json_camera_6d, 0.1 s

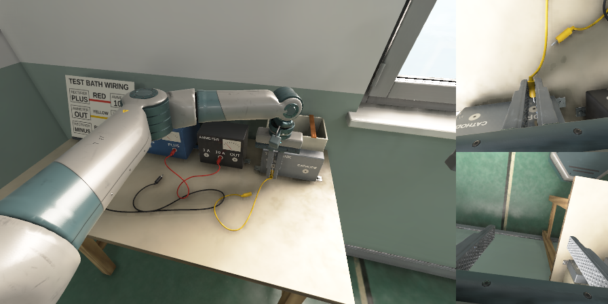R 464 28 349, 0 76 65, -97 -15 18, 128. L 148 73 705, 0 77 64, -97 -16 18, 12. Base. Head 14 40. Camera 1362, 0 -76 -65
{"right": {"position": [0.464, 0.028, 0.349], "rotation": [-0.234, 0.628, -0.742, -0.972, -0.151, 0.179], "gripper": 0.128}, "left": {"position": [0.148, 0.073, 0.705], "rotation": [-0.240, 0.624, -0.744, -0.971, -0.157, 0.182], "gripper": 0.012}, "base": [0.000, 0.000, 0.000], "head": [0.237, 0.700]}

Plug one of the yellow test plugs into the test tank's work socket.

{"right": {"position": [0.464, 0.028, 0.349], "rotation": [-0.234, 0.629, -0.741, -0.972, -0.150, 0.180], "gripper": 0.128}, "left": {"position": [0.148, 0.073, 0.705], "rotation": [-0.243, 0.626, -0.741, -0.970, -0.158, 0.184], "gripper": 0.000}, "base": [0.000, 0.000, 0.000], "head": [0.236, 0.700]}
